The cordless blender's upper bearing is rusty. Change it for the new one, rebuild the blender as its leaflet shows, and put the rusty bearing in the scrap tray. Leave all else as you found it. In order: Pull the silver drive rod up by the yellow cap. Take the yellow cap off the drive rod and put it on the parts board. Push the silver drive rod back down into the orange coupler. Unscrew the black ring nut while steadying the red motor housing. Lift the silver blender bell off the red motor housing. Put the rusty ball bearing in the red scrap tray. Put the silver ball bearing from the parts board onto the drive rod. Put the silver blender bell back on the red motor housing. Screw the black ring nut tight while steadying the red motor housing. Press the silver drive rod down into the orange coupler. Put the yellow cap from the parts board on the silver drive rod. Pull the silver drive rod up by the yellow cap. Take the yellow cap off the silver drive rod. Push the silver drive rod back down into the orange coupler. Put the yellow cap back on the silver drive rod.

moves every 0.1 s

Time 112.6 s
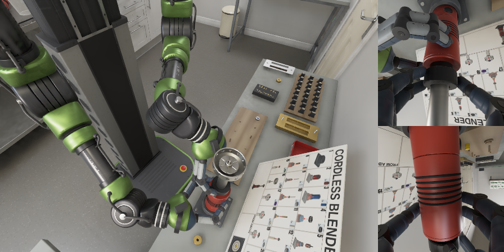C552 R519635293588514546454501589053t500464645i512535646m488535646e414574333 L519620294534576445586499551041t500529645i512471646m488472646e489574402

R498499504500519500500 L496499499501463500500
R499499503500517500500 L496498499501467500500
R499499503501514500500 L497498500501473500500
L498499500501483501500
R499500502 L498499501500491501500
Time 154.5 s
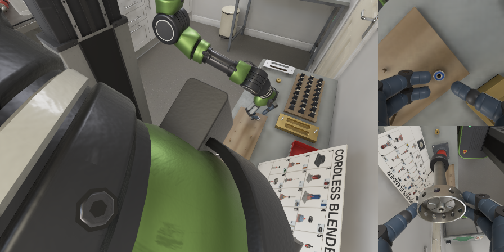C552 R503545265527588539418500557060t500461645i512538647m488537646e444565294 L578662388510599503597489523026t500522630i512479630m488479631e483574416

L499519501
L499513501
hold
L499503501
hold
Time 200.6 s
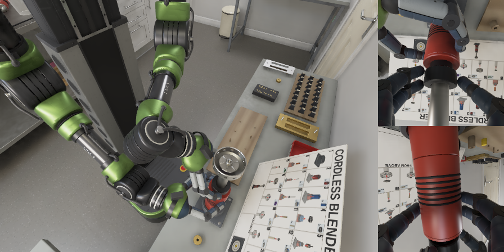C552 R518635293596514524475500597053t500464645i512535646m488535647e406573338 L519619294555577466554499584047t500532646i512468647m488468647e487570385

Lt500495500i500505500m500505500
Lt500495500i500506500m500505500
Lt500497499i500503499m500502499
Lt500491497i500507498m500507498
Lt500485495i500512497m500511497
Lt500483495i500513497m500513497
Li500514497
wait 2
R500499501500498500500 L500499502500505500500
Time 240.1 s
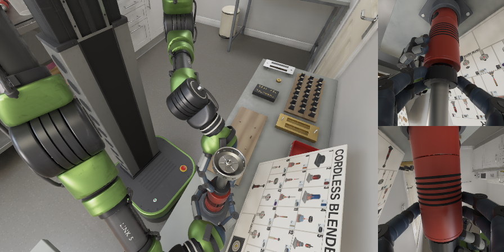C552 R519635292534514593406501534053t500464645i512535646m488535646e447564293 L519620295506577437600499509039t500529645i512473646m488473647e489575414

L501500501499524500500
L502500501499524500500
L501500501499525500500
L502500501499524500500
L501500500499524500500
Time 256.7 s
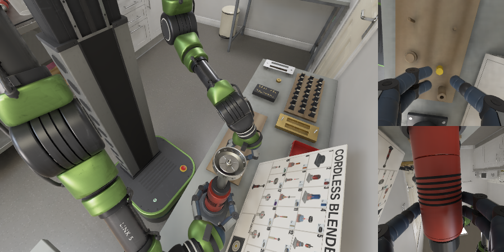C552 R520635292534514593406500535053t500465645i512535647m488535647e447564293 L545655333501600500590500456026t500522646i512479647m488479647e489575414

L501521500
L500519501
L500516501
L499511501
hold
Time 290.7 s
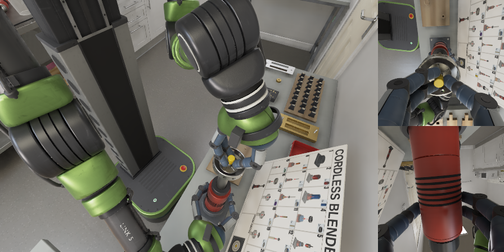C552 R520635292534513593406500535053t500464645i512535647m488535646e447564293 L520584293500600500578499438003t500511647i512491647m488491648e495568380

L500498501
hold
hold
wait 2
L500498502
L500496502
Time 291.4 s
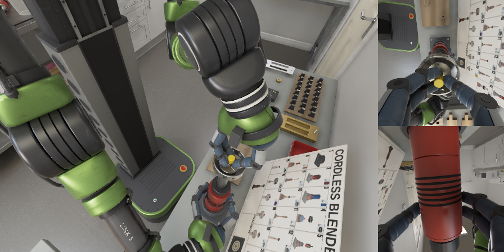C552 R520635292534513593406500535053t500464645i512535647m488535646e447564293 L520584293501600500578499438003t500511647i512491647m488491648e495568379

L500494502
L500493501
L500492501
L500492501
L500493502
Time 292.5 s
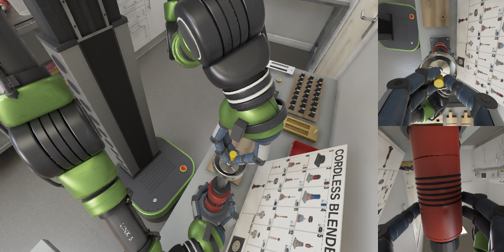C552 R520635292534513593406500535053t500464645i512535647m488535646e447564293 L520580293501600500578499438003t500511647i512491647m488491648e495567378

Lt500495496i500504498m500503497
Lt500493495i500505498
Lt500492495i500506497m500505496
Lt500491496i500507497m500507497
Lt500490497m500509497
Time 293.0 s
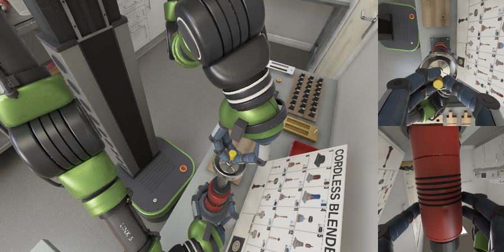C552 R520635292534513593406500535053t500464645i512535647m488535646e447564293 L520580293500600500578499438002t500510644i512492646m488490646e495567378

hold
hold
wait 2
L500500501
L500502501
L500504502
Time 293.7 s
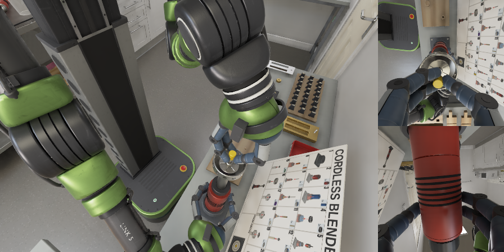C552 R520635292534513593406500535053t500464645i512535647m488535646e447564293 L520580293500600500578499438001t500509645i512492646m488490647e495567378

L500505502
L500505502
L500505502
L500505502
L500505501
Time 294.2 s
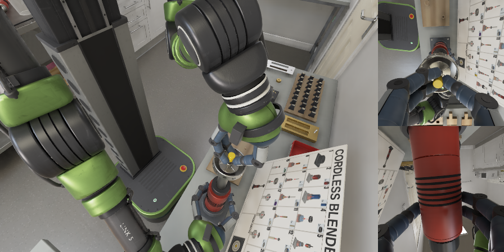C552 R520635292534513593406500535053t500464645i512535647m488535646e447564293 L520582293500600500578499438001t500509645i512492646m488490647e495568379

L500504501
L500503501
L500502501
L500502502
L500502502
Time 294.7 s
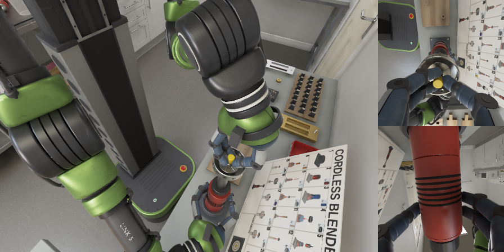C552 R520635292534513593406500535053t500464645i512535647m488535646e447564293 L520584293500600500578499438001t500509645i512492646m488490647e495568379

L500502502
hold
L500502501
hold
Lt500500501i500500501m500503500
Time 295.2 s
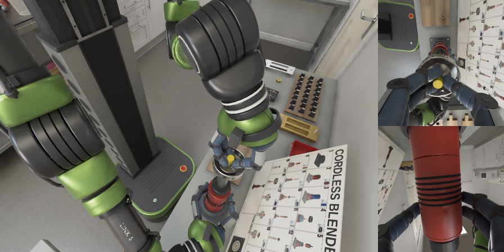C552 R520635292534514593406500535053t500464645i512535647m488535646e447564293 L520585293500600500578499438001t500509645i512492646m488490647e494568380

R500499501t500518496i500486498m500485497 L500499502m500504500
Li500501501m500506500
Lt500497500i500502500m500508499
Lt500495498i500503498m500509497
Lt500492497i500504498m500509496
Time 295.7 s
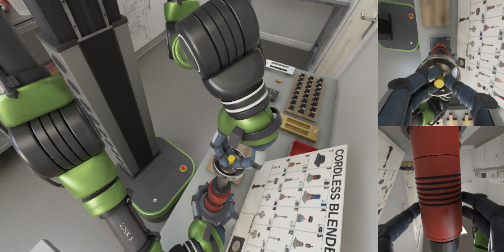C552 R520635292534514593406500535053t500464645i512535647m488535646e447564293 L520584293500600499578499438002t500511647i512491647m488492648e494568380

hold
Lt500497498i500501499m500499498
Lt500495497
Lt500494496i500502499m500498498
Lt500493496i500504499m500501498
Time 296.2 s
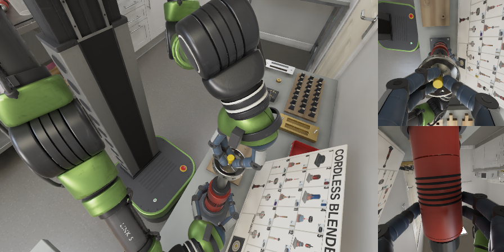C552 R520635292534514593406500535053t500465645i512535647m488535646e447564293 L520585293500600500578499438003t500510645i512491647m488489646e494568380

Lt500492496i500505498m500504498
Lt500493498i500506498m500508499
hold
hold
hold
hold
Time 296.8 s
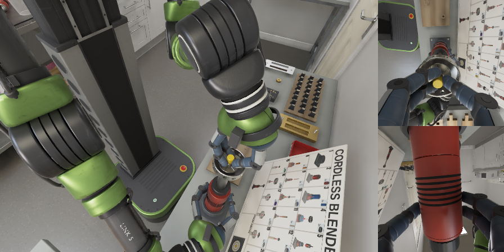C552 R520635292534514593406500535053t500465645i512535647m488535646e447564293 L520584293500600500578499438002t500509645i512491647m488490647e494568380

L500501501t500500501i500501500m500504499
L500502501m500506498
L500503501t500499500i500502499m500508497
Lt500496499i500503499m500509497
L500503502t500494497i500503499m500509496
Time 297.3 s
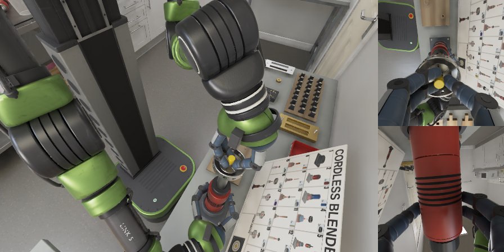C552 R520635292534514593406500535053t500465645i512535647m488535646e447564293 L520585293500600499578499438002t500511647i512492647m488492647e494568380

Lt500492496i500503499
hold
hold
Lt500498500i500501500m500498501
Lt500497500m500497501
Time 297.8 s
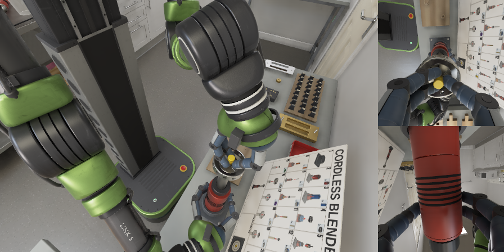C552 R520635292534514593406500535053t500465645i512535647m488535646e447564293 L520585293501600499578499438002t500511646i512492647m488492647e494568380

Lt500496499
Lt500494499m500499501
Lt500494498m500501500
Lt500496499m500503500
Lt500501500m500503499
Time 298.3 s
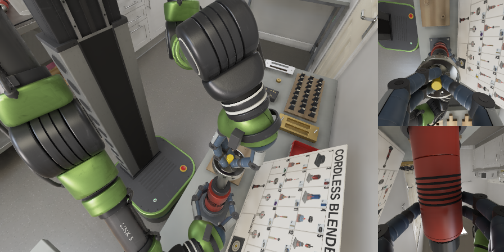C552 R520635292534514593406500535053t500465645i512535647m488535646e447564293 L520585293500600500578499438000t500506645i512492647m488491647e494568380

L500499501t500503500
L500499501t500505501i500499500
Lt500503500
Lt500501500m500501499
Lt500499500
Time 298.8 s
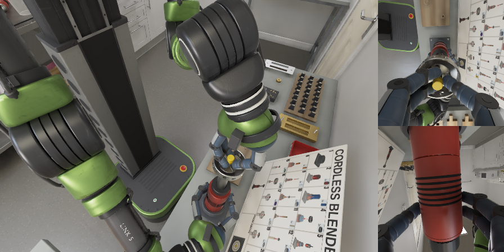C552 R520635292534514593406500535053t500465645i512535647m488535646e447564293 L520585293500600500578499438001t500510645i512492647m488492647e494568380

Lt500499500
Lt500499500m500501500
Lt500502500i500498500m500497501
Lt500504500i500497500m500495501
Lt500506500i500495500m500494500
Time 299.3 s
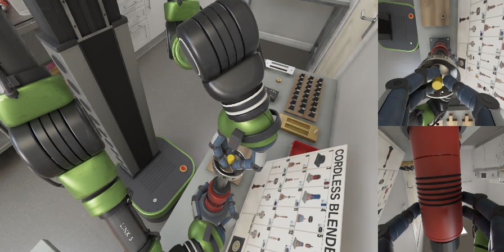C552 R520635292534514593406500535053t500465645i512535647m488535646e447564293 L520585293500600500578499438006t500512646i512490647m488489647e494568380

Lt500509500i500491500m500491500
Lt500515500i500484500m500485500
Lt500512500m500487500
Lt500510500i500491500
Lt500510501i500493501m500493500
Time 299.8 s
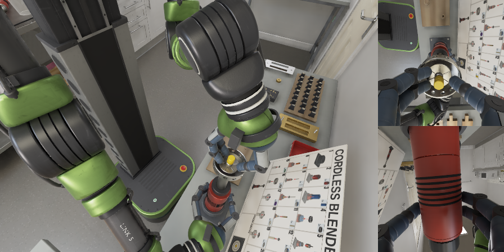C552 R520635292534514593406500535053t500465645i512535647m488535646e447564293 L520585293500600500578499438026t500521644i512478646m488478646e494568380

Lt500512501i500493501m500493500
Lt500512502i500493501m500493501
Lt500513502i500492501m500492501
Lt500514502i500491501m500491501
Lt500515503i500490502m500491502
Lt500516502i500489502m500490502
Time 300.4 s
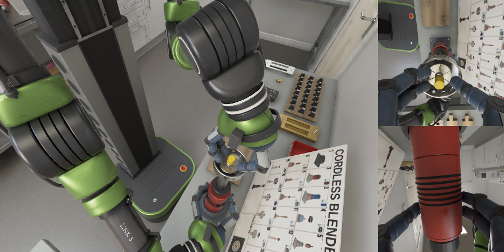C552 R520635292534514593406500535053t500465645i512535647m488535646e447564293 L520585293500600500578500438028t500522644i512478645m488477645e495568380

L500499502t500518502i500488502m500489502
L500492502
L500485501t500520503i500487502m500488503
L501478501t500520503i500486502m500487503
L500480501
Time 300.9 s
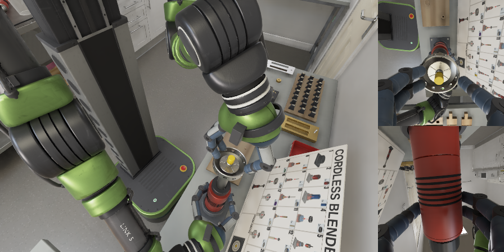C552 R520635292534514593406500535053t500465645i512535647m488535646e447564293 L520581293500600499578499438053t500538647i512467647m488468648e495568379

L500486502t500491499i500506499m500505499
Lt500494499i500502499m500503499
Lt500493499i500506500m500507499
Lt500494499i500504500
L500499501
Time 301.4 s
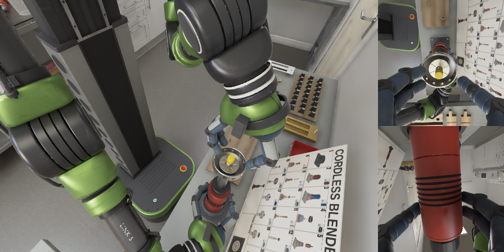C552 R520635292534514593406500535053t500465645i512535647m488535646e447564293 L520578293501600500578499438045t500533646i512470647m488471647e495567377

Lt500498499i500502499
Lt500499500i500501500m500502500
L497499504t500496500i500505500m500506500
L494500506
L491500509t500496500i500505500
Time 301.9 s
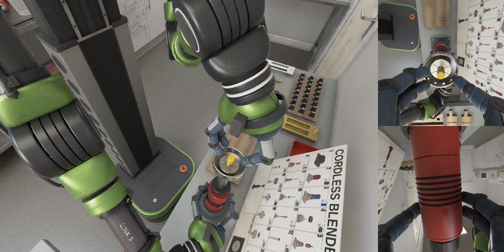C552 R520635292534514593406500535053t500465645i512535647m488535646e447564293 L519578294501600500578499438032t500526645i512476647m488477647e495567377

L489500510t500496500i500503500
L489500510i500503499m500504499
L489500510t500500501i500501500m500501500
L492500508t500498499i500502499m500502499
L495500505t500499500i500500501m500499500
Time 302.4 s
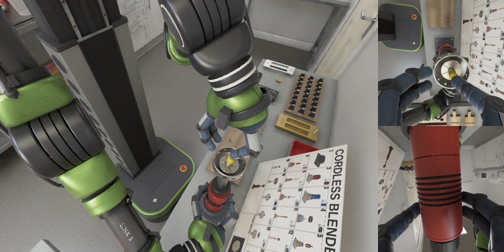C552 R520635292534514593406500535053t500465645i512535647m488535646e447564293 L515578297501600499578499438026t500523645i512479646m488480646e493569380

Lt500498500
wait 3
L500500502
L500501502
L500502502
L500502502
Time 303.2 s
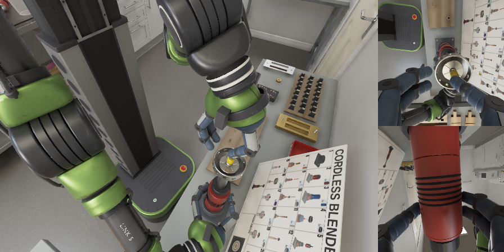C552 R520635292534514593406500535053t500465645i512535647m488535646e447564293 L515579297500600500578499438026t500522645i512479647m488479646e493569381

L500502502
L500502501
L500502501
L500503501
hold
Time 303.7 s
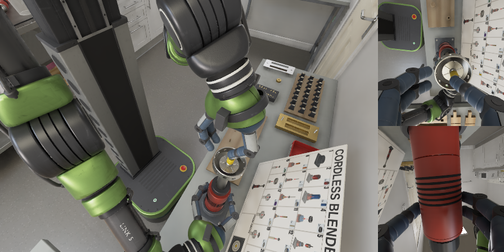C552 R520635292534514593406500535053t500465645i512535647m488535646e447564293 L515579297501600499578499438025t500521645i512479647m488479646e493569381

L499504502
L499504502
L499504502
L500499502t500502501
hold
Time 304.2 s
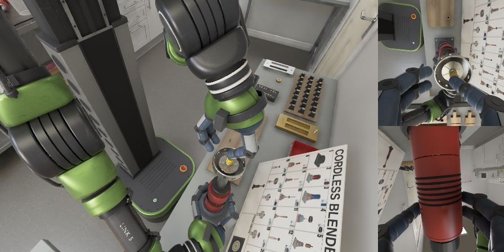C552 R520635292534514593406500535053t500465645i512535647m488535646e447564293 L515580297501600499578499438025t500521645i512479647m488479646e493569382

Lt500503501
hold
hold
hold
L504498499
L509495497
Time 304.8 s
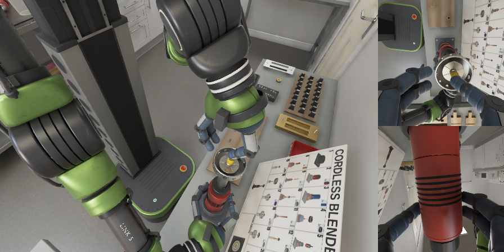C552 R520635292534514593406500535053t500465645i512535647m488535646e447564293 L515580297501600500578499438026t500523646i512479647m488479646e493569381

L514495494
L516496493t500499500
L513498495
hold
hold
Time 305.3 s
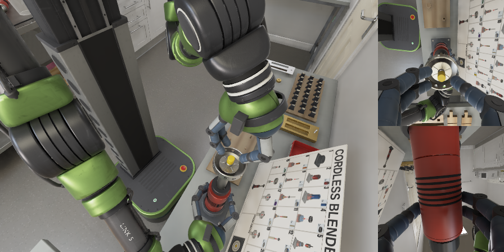C552 R520635292534514593406500535053t500465645i512535647m488535646e447564293 L520578295500600500578500438026t500522646i512479647m488479646e495568378

hold
L500499501
hold
L500501501t500497499i500503499m500501500
L500504502t500491497i500508497m500506498
L500508502t500497499i500503499m500502500
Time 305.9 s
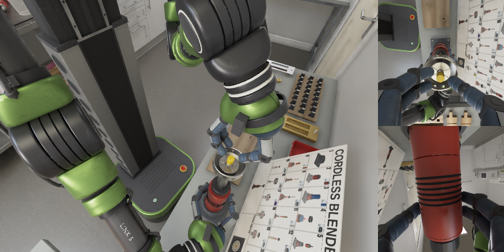C552 R520635292534514593406500535053t500465645i512535647m488535646e447564293 L520579295500600500578499438018t500517644i512483646m488482646e495568378

L500510502t500491497i500507498m500507498
L500511502t500501501i500499501m500501501
L499511502t500497500i500502500m500503500
L499509502t500504502i500497501m500497501
Li500498501m500499501
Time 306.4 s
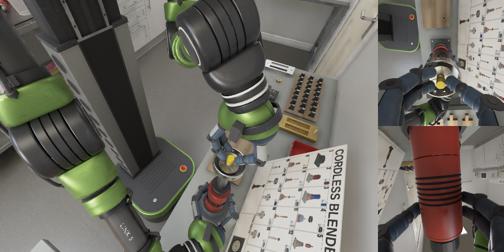C552 R520635292534514593406500535053t500465645i512535647m488535646e447564293 L520583295500600500578499438015t500516644i512484646m488484646e495569381

hold
hold
hold
Lt500495500i500503500m500505500
hold
Li500502500m500505500
